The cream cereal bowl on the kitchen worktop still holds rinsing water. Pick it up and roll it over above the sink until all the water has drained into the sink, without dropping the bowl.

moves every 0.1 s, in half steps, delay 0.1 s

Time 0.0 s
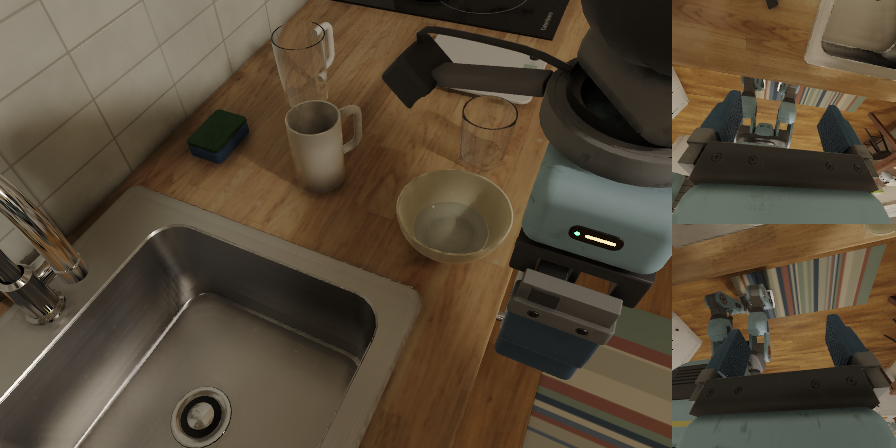C551 R527564290500600500545500589094e627517302 L450567219500600500545500590094e430556127

hold
R501500503
R500502512499504502500
R499506528497510505500e511510502
R501510548493514507500e519514500
R505516564492520509500e524522503
R509524581491526511500e527530505
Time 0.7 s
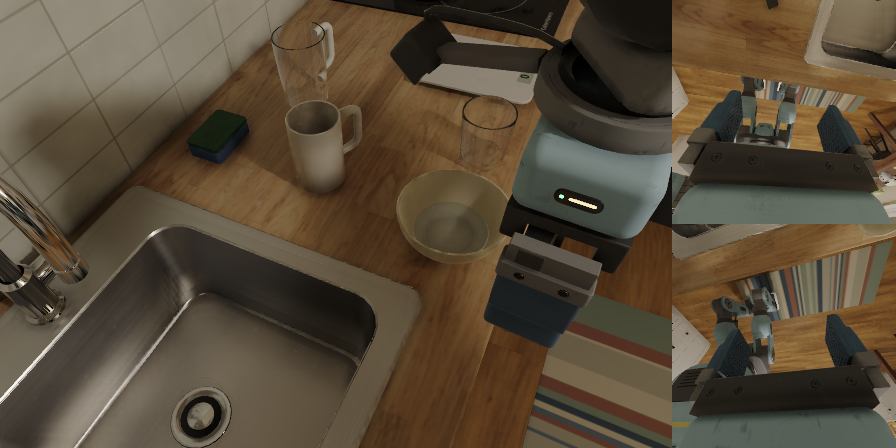C551 R527566298496600496552505585094e630521303 L450567219500600500545500590094e430556127

R513532594490530513500e532538505
R518544605489532514500e532544505
R524556613489534514500e532546505
R532566616490534513500e528550508
R537576612492534509500e525554508
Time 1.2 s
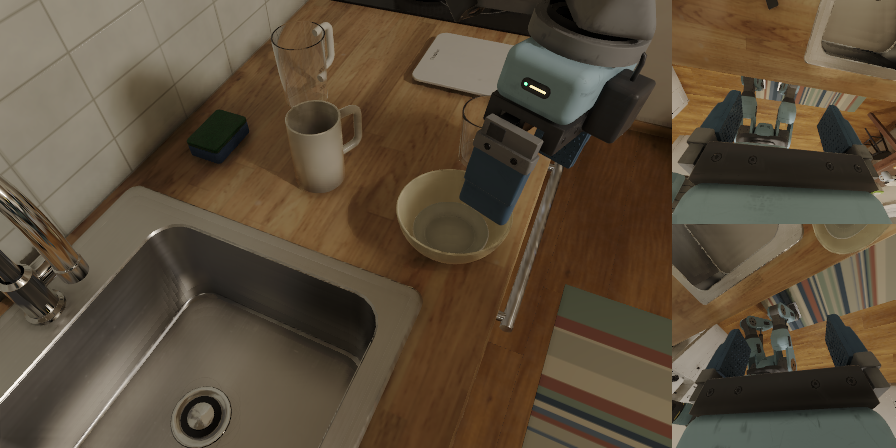C551 R533578326481597489573522565094e639533305 L450567219500600500545500590094e430556127

R540586607493534507500e520556510
R541592598494532506500e515554509
R540594588495528504500e509544508
R540590573496524502500e507542507
R535582561497520501500e506538506
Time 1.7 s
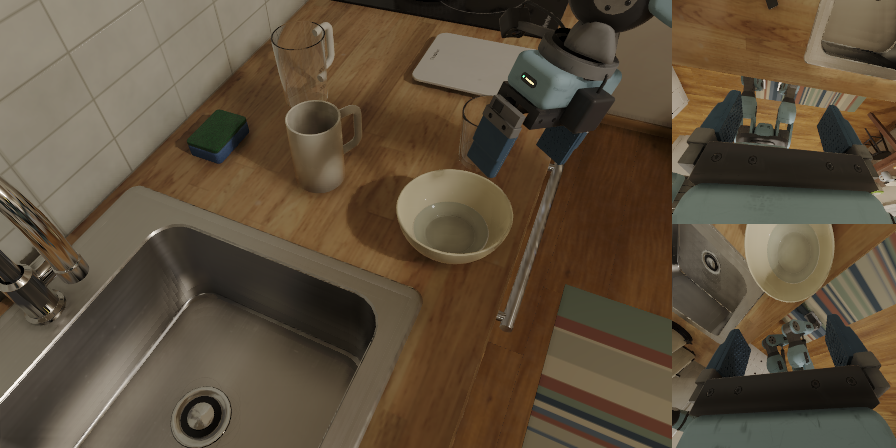C551 R545605355471595489588531537094e643548307 L450567219500600500545500590094e430556127

R529572548498516499500e500534507
R523558535499512497500e499526506
R516540524501508498500e501518503
R509522512500506500500
R503508502
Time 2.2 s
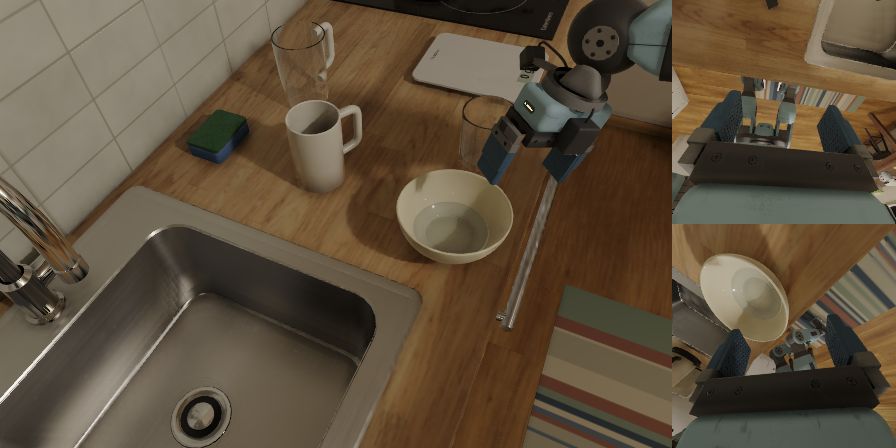C551 R550619363470595491591531528094e642554309 L450567219500600500545500590094e430556127

hold
R500500500
hold
R500502500500500500461
R497512498
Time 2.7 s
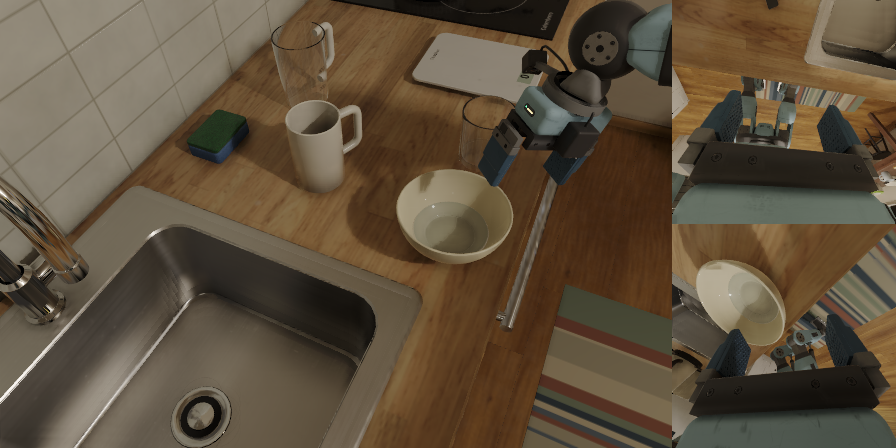C551 R550620363470595491591531527094e642554309 L450567219500600500545500590094e430556127

R490526496
R482544496501498498500
R480556495
R482554496
R486544496
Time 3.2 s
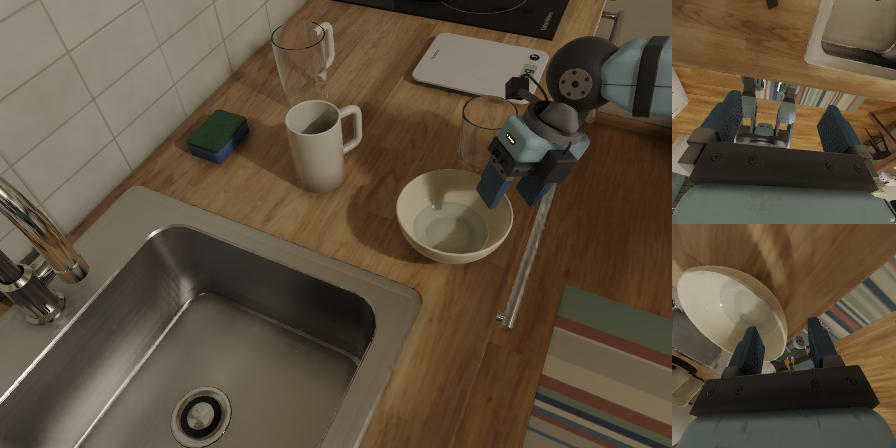C551 R546631362471595491591530528055e639561311 L450567219500600500545500590094e430556127

R490530496
R495520497
R497510498
hold
hold
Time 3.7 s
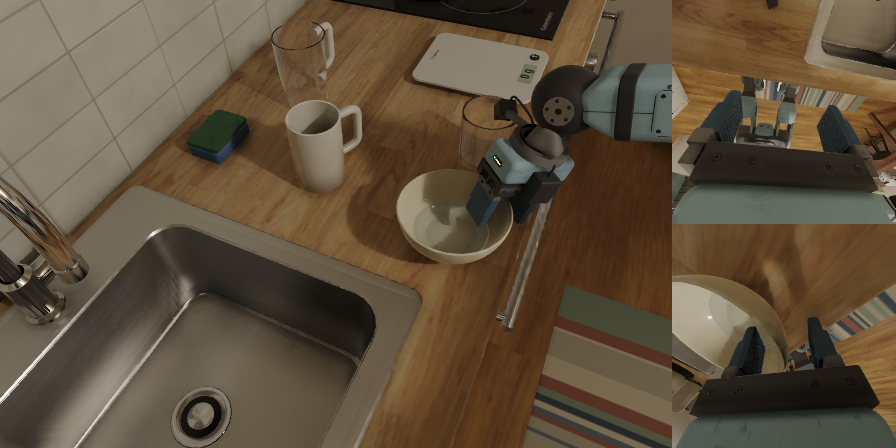C551 R545636362471595491591530528055e638563312 L450567219500600500545500590094e430556127

R500498500500500500460
R500500500500500500460
R500500500500500500460
R500500500500500500466
R500500500
hold
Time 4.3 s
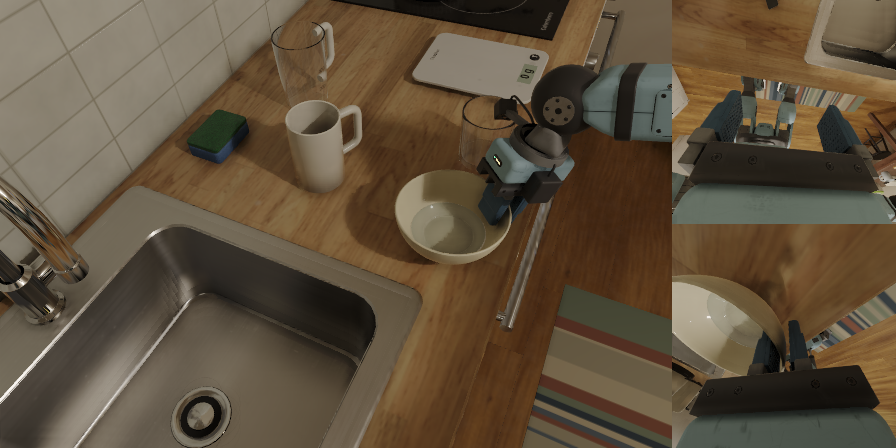C551 R545636362471595491591531528013e638563312 L450567219500600500545500590094e430556127

hold
hold
hold
hold
R500492500
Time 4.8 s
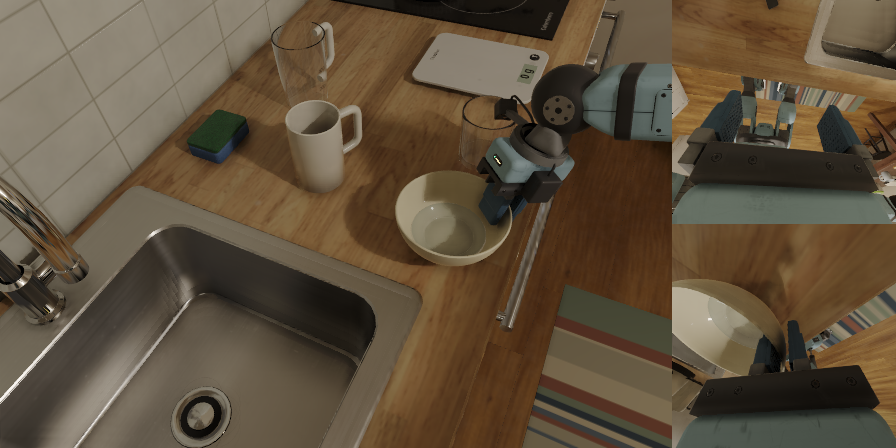C551 R545636362471595491591531527013e638563312 L450567219500600500545500590094e430556127

R500482500
R494464499
R487452494
R465450484500502504500
R441458473
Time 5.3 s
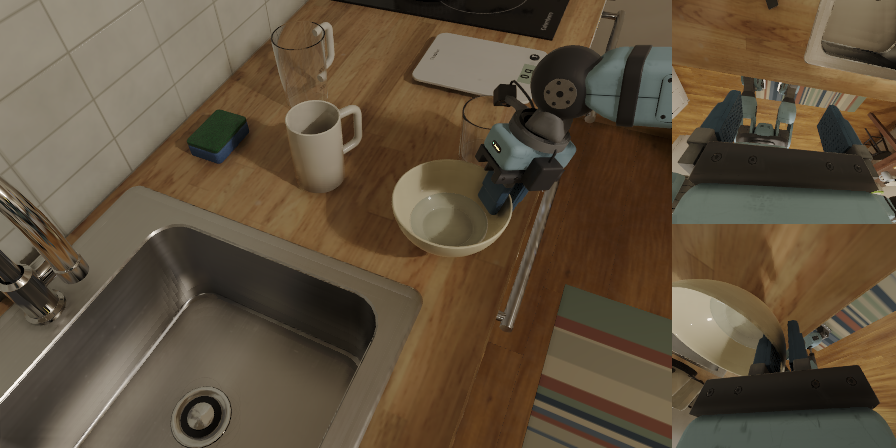C551 R541627360471595492591530527013e638563312 L450567219500600500545500590094e430556127

R423474465499502502500
R414486461
R407492460499502502500
R406494459
R407496457
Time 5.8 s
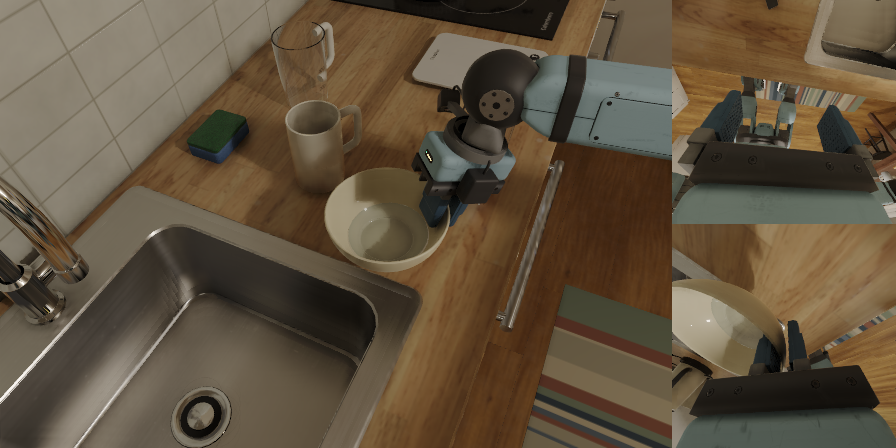C551 R517624350472596492592529525013e624583317 L450567219500600500545500590094e430556127

R408498458500502504500
R407500457
R408500458e420544505
R411500457e419536502
R415500460e421532499
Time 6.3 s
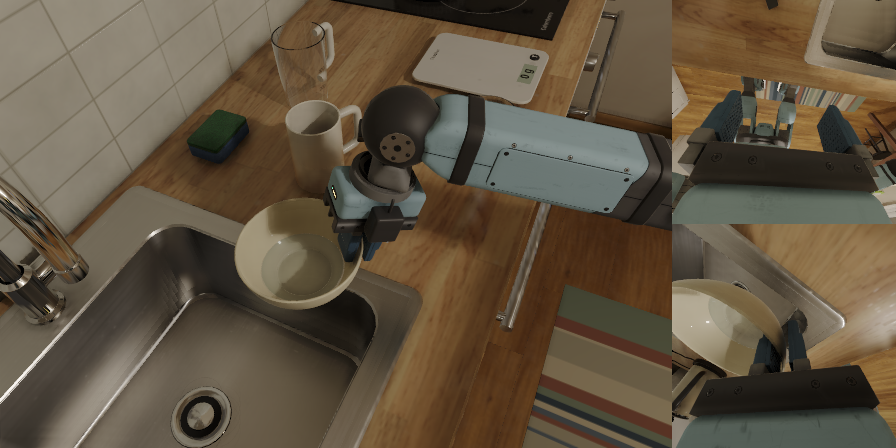C551 R491625338471595492592530524013e601597319 L450568219500600500545500590094e430556127

R428500465
R442498472
R459496482
R475498487
R490498494
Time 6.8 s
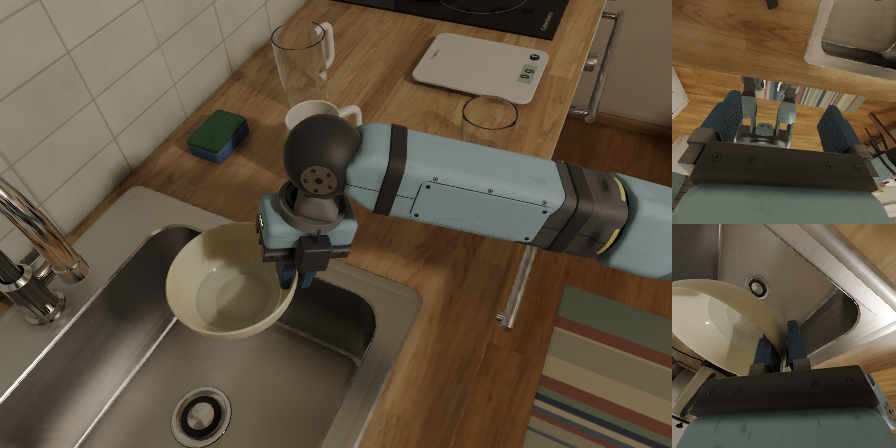C551 R477625331471595492592530524013e587602318 L450567219500600500545500590094e430556127

hold
R500496500
hold
R500496500501500503500
R500496500506500501500
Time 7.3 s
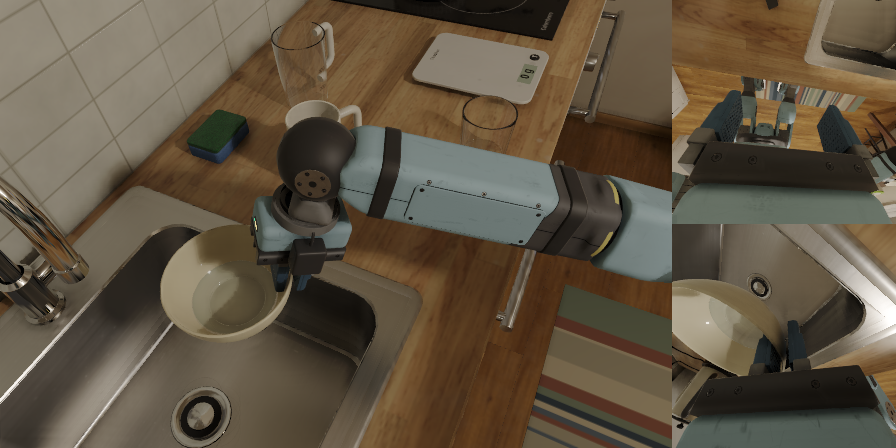C551 R476625331471595493592530525013e586602318 L450567219500600500545500590094e430556127

R501494503513500501500
R501490505522500502500
R500488507531500500500
R500486507533500499500
R501486505535500500500
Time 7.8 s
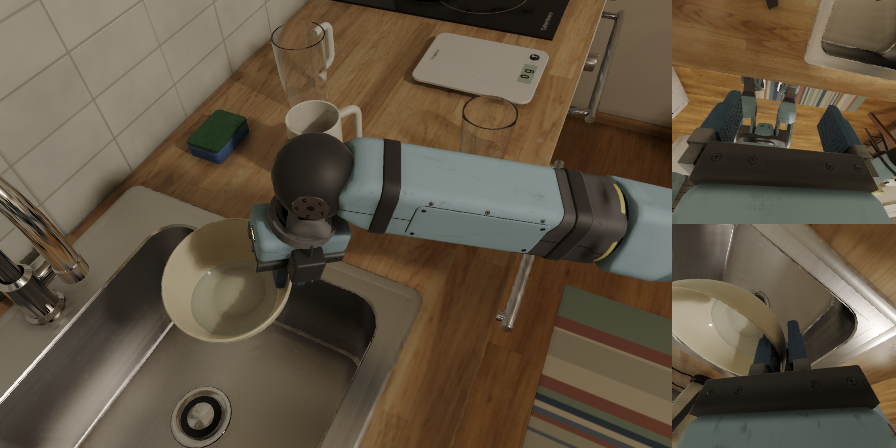C551 R477624333473595516593522530013e587601318 L450567219500600500545500590094e430556127

R501486505536500499500
R501486505534500498500
R500488504532498498500
R501488503531498500500
R502486501529500499500
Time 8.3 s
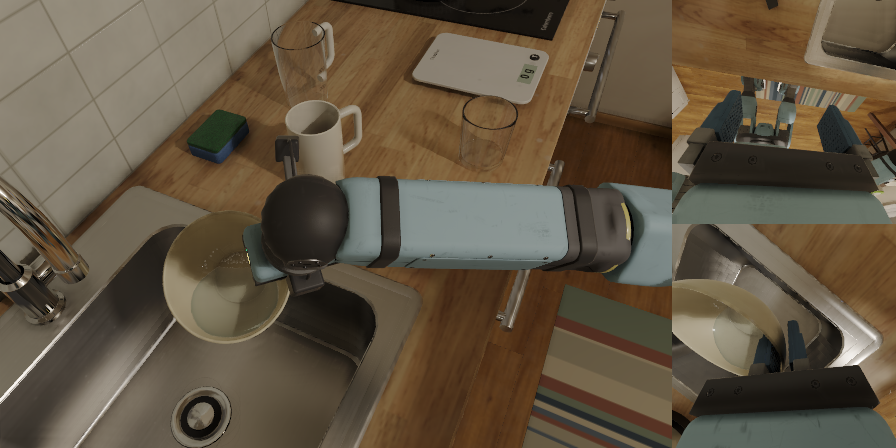C551 R477621335475585546593508536013e587599319 L450567219500600500545500590094e430556127

R501486503528500501500
R500488500528500501500e497494501
R500490500527500498500e495492501
R500488500526500500500
R500488500528500501500
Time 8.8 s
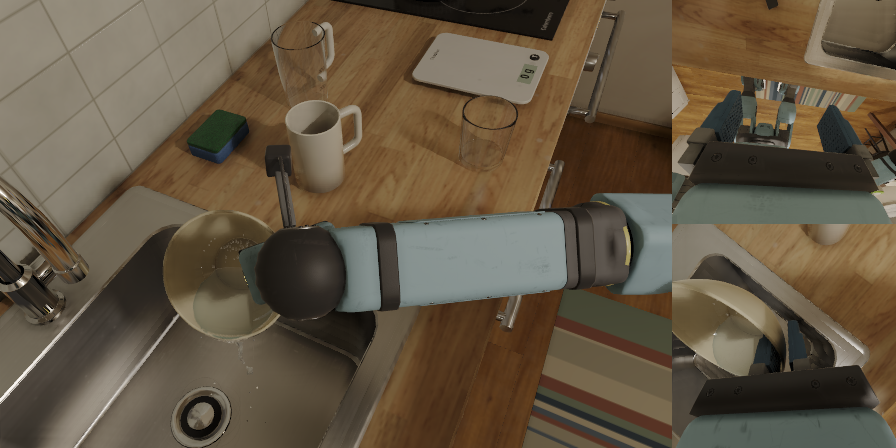C551 R477618336477571567593496536013e586598319 L450567219500600500545500590094e430556127

R500488500529498499500
R501486498527498498500
R501486498526500500500
R499484497528500501500
R499484497529500499500
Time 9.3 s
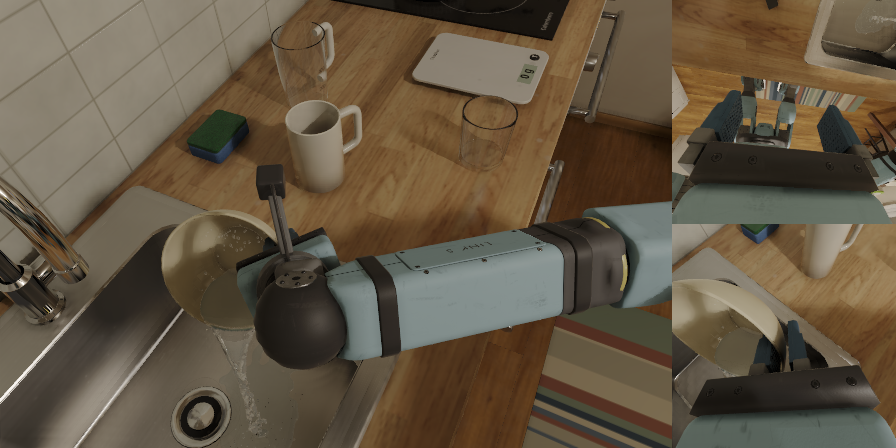C551 R477615336478550584593484534013e584599319 L450567219500600500545500590094e430556127

R499482497527500498500
R500482496527500498500
R500480496529500499500
R499478495531500500500e490492501
R499476495532500498500
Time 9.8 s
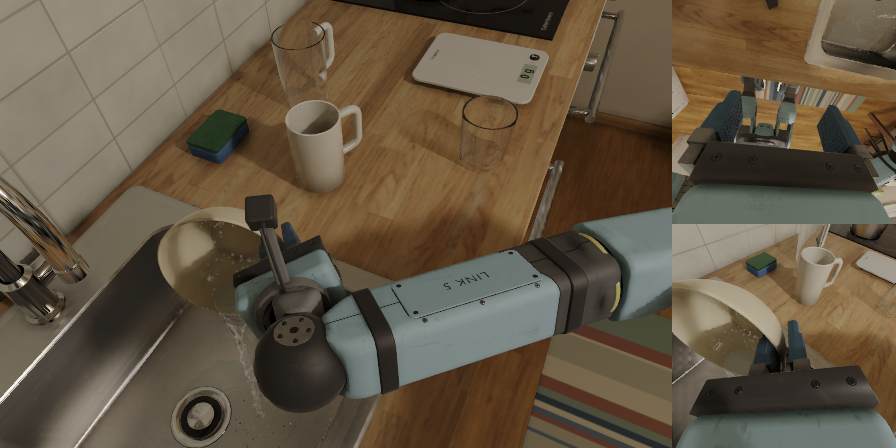C551 R477610335479526594592473527013e582598319 L450567219500600500545500590094e430556127

R500474493534500498500
R500474493536500499500
R500474493536500499500
R501474491537500497500
R499476490537500497500
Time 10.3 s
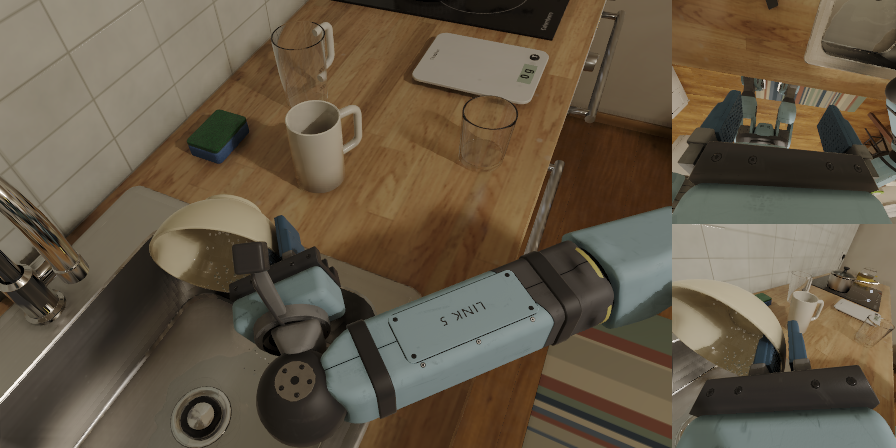C551 R477603333480494598591462516013e581598319 L450567219500600500545500590094e430556127

R499478490536500499500
R501480491534500498500e495492501
R501482491532500498500e495492501
R500486493526500500500e497496501
R499492495517500499500
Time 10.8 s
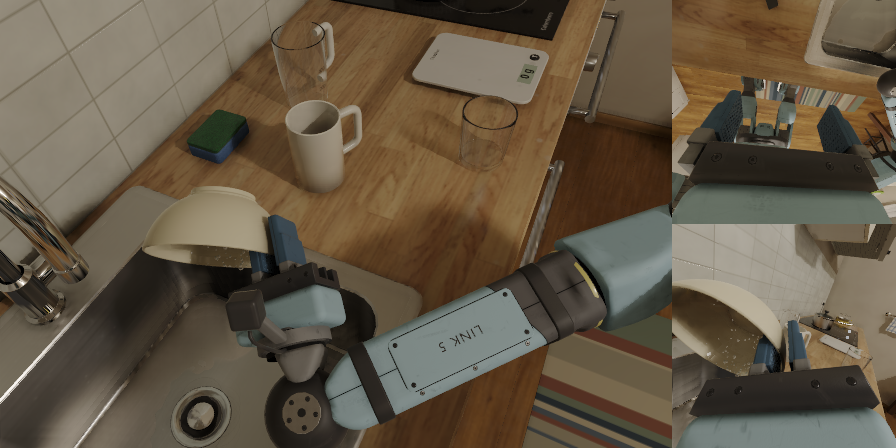C551 R476598330479465591590457504013e579596319 L450567219500600500545500590094e430556127

R499496497510500499500
R500498500
hold
hold
hold
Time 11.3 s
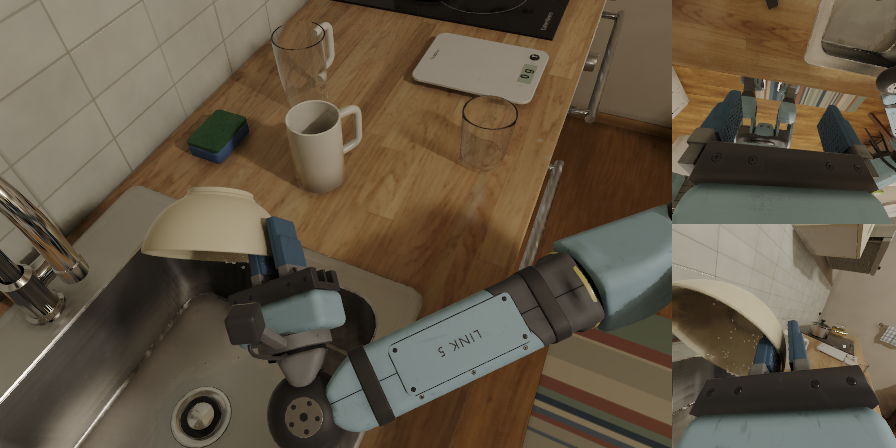C551 R476598330479462590590456503013e579596319 L450567219500600500545500590094e430556127

hold
R502500501493500503500
R502504504485500502500
R500510507476500504500
R501514510468502506500
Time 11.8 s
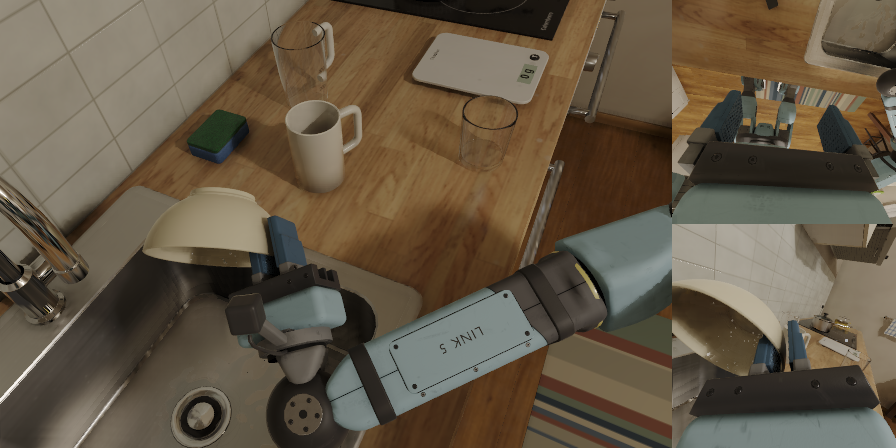C551 R476600331479472594590457508013e580597319 L450567219500600500545500590094e430556127

R501518510464500506500
R502520508464500506500e506500501
R502522508465500504500e502496501
R500522507465500504500
R500524507464500506500
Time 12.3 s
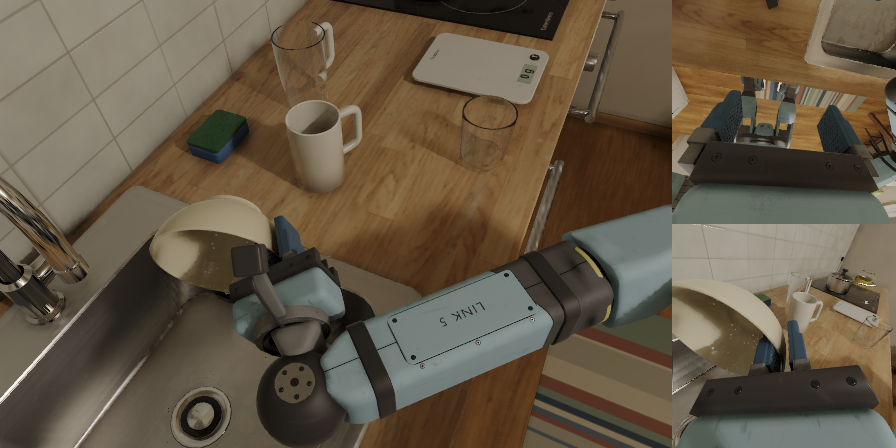C551 R477606334480506598591465521013e581597319 L450567219500600500545500590094e430556127

R501524505464500506500
R501522505464500506500
R501522503464500506500
R501522503464500506500
R504520505464500506500
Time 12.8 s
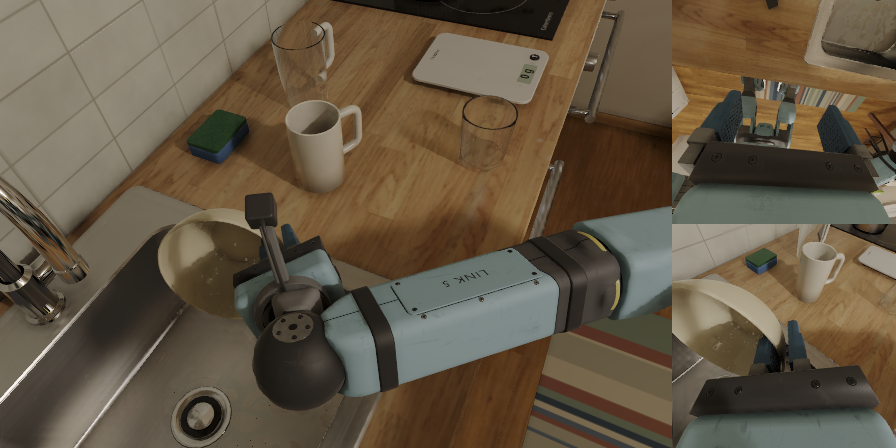C551 R477613335479541589593479531013e583599319 L450567219500600500545500590094e430556127

R515516509465500504500e523490505
R529514513465500504500e538482507
R546510521464500506500
R557508526464500506500
R565506528464500506500
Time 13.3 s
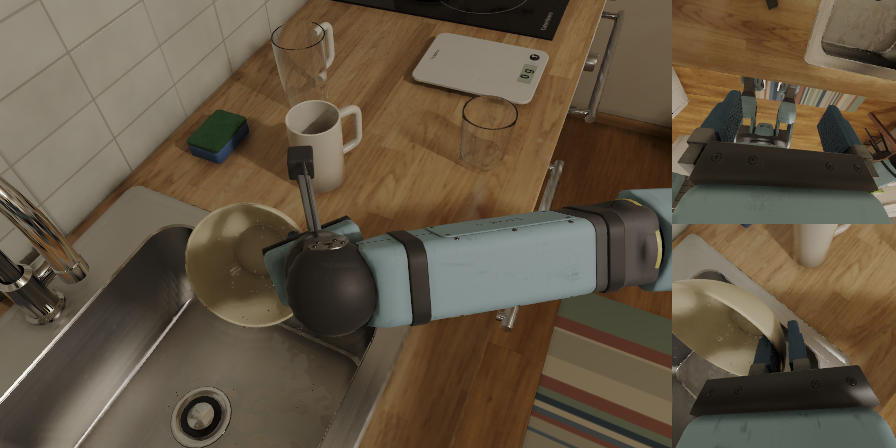C551 R486618340477569569593494537013e596594320 L450567219500600500545500590094e430556127

R569508528463500503500
R571506529463500503500
R574506529464500506500
R574508529464502506500
R572506528465500504500
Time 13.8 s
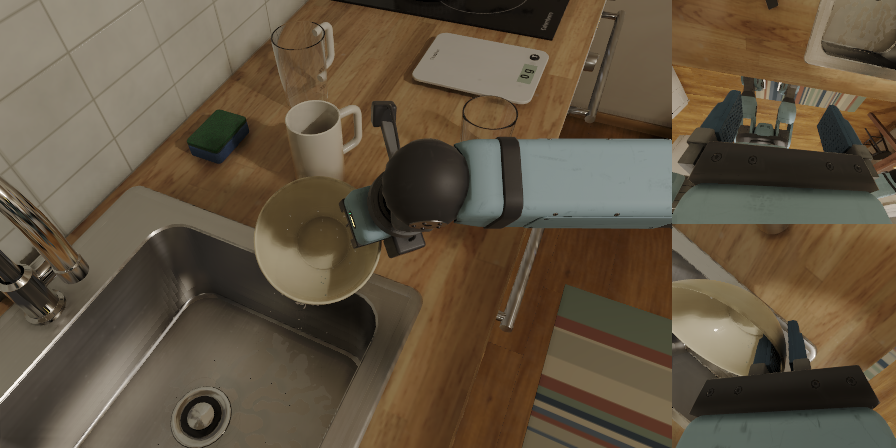C551 R508621348474589537593512536013e617583319 L450567219500600500545500590094e430556127

R570506524463500503500
R568508523463500503500
R564508522463500503500
R563508520463500503500
R560506518466500505500
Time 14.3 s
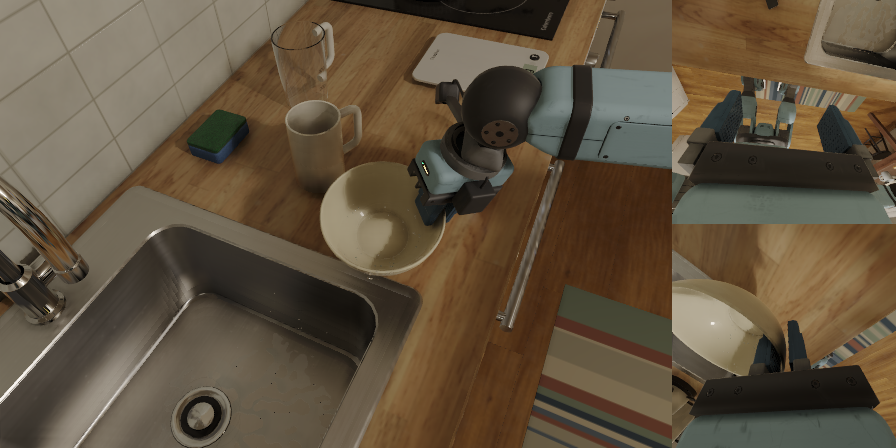C551 R525623354472596506592525530013e631573315 L450567219500600500545500590094e430556127

R560508520470500503500
R570514527483498501500
R576522533495498501500
R559530527
R536538515
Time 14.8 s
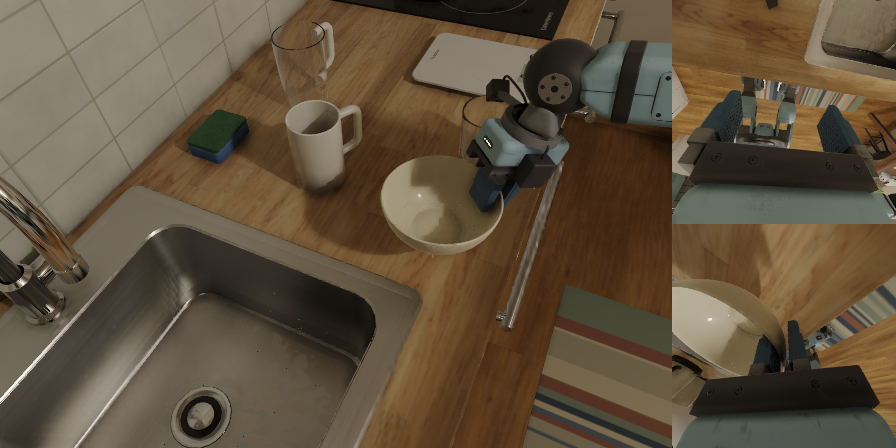C551 R542629361470595492591531527013e639564312 L450567219500600500544500590094e430556127

R515534507
R503526502
R500516500
R501510498
hold
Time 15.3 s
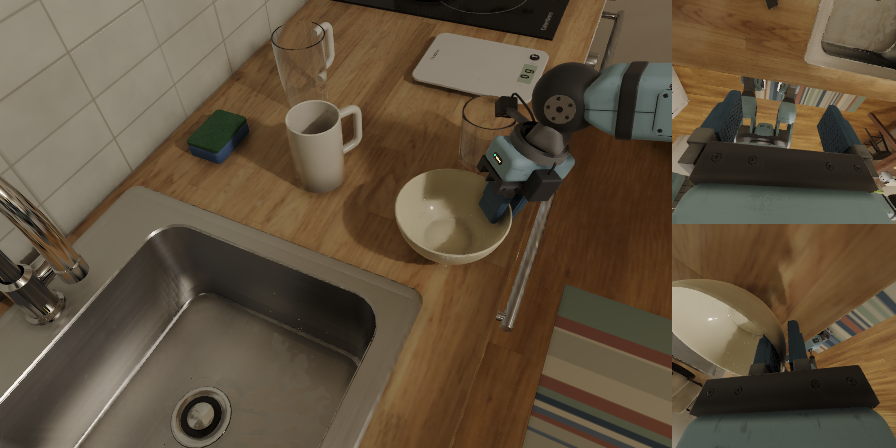C551 R545636362471595492591530527013e638564312 L450567219500600500545500590094e430556127

hold
hold
R500500500498500499534
hold
hold
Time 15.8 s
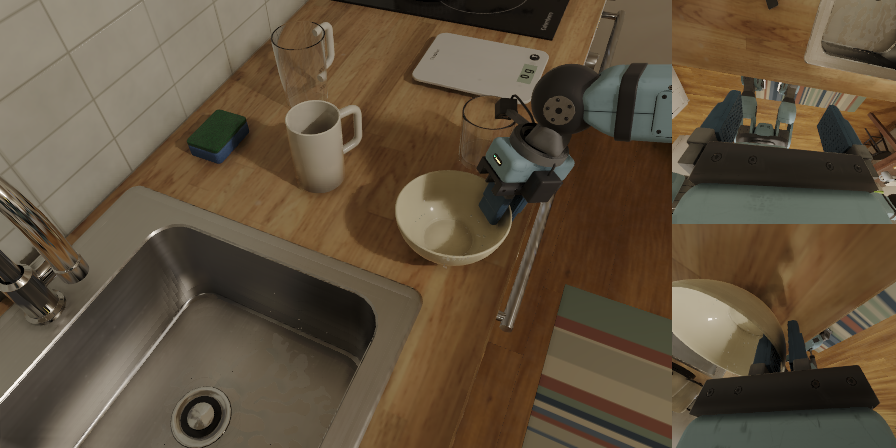C551 R545636362471595491591530527034e638565312 L450567219500600500545500590094e430556127

hold
hold
hold
R502494501
R506480501
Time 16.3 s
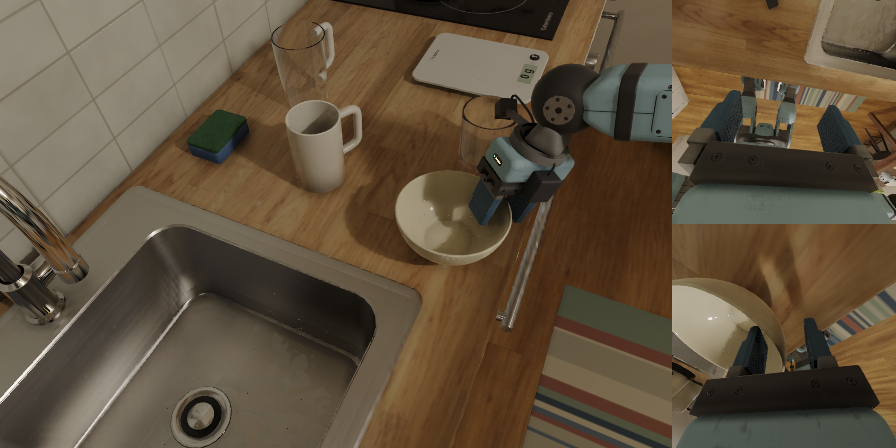C551 R545635362471595491591530527047e638565312 L450567219500600500545500590094e430556127

R512456503
R520430505
R522414506
R520410505e523484486
R516424505500498500500e515492491
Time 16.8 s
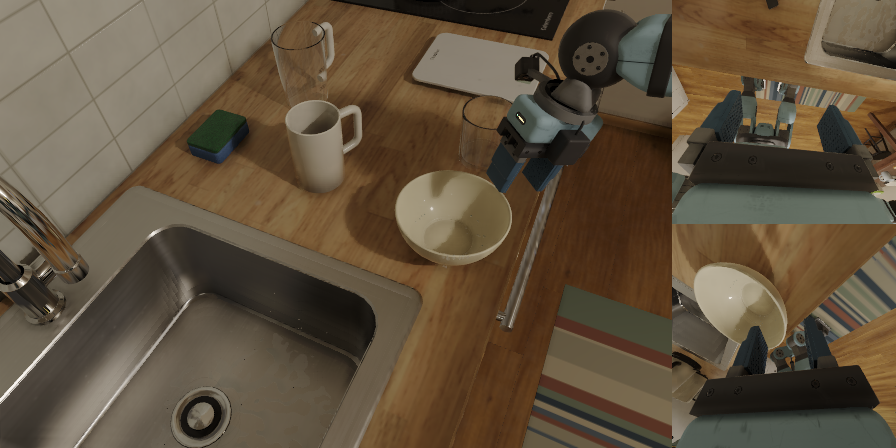C551 R550616363471595491591530527047e643559309 L450567219500600500545500590094e430556127

R510448504
R504474500
R502488501
hold
hold
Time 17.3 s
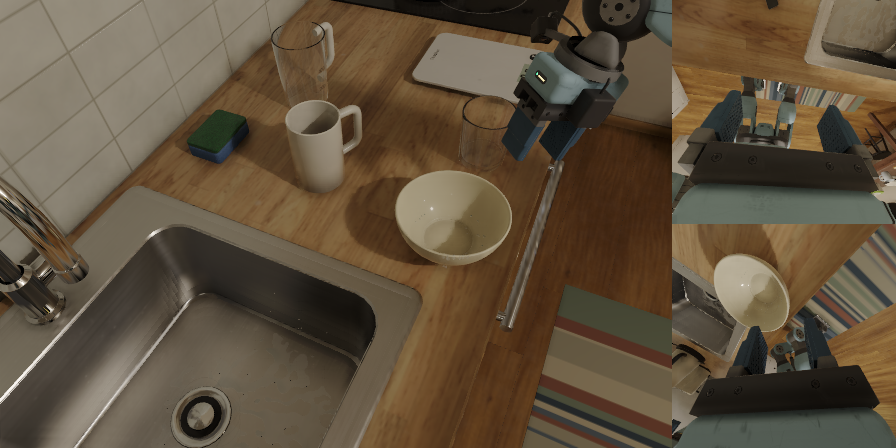C551 R551608364471595491591531528047e645557308 L450567219500600500545500590094e430556127

hold
hold
hold
hold
hold
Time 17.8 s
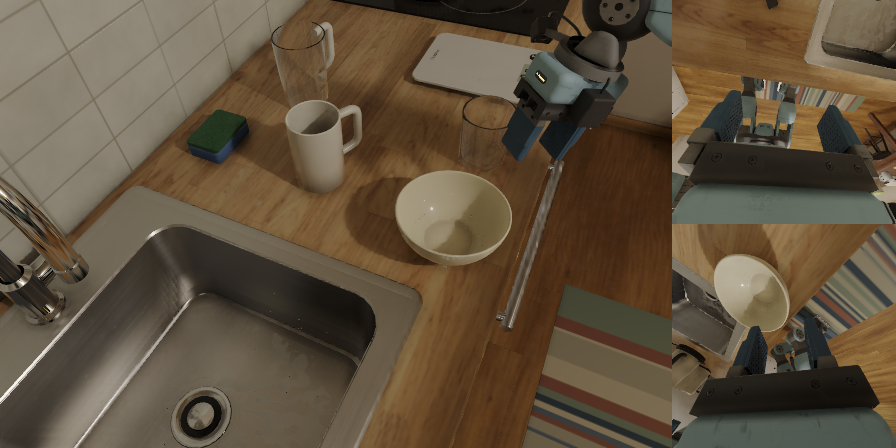C551 R551609364471595491591531528047e645557308 L450567219500600500545500590094e430556127

hold
hold
hold
hold
hold
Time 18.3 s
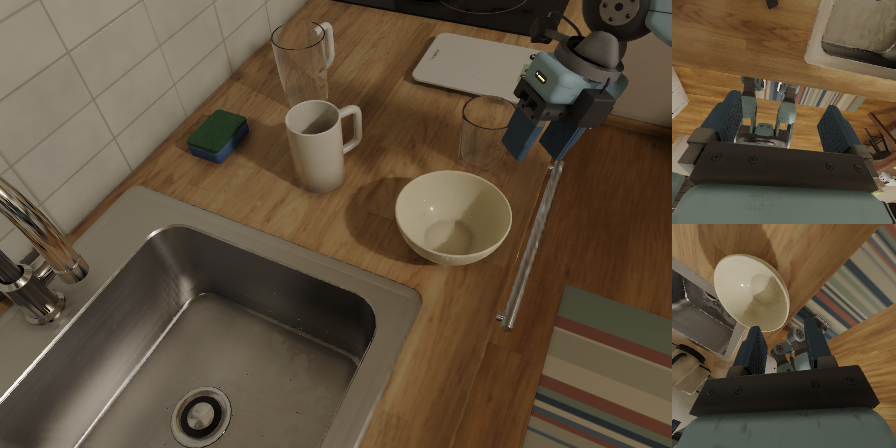C551 R551609364471595491591531528047e645557308 L450567219500600500545500590094e430556127

hold
hold
hold
hold
hold
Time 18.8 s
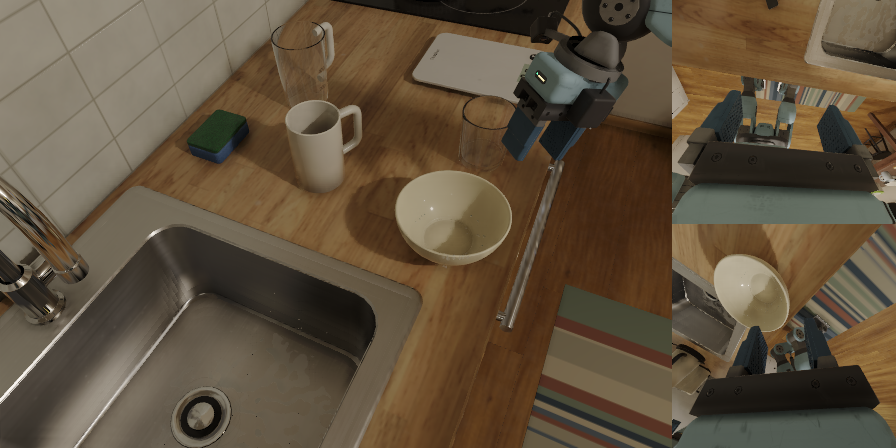C551 R551609364471595491591531528047e645557308 L450567219500600500545500590094e430556127

done
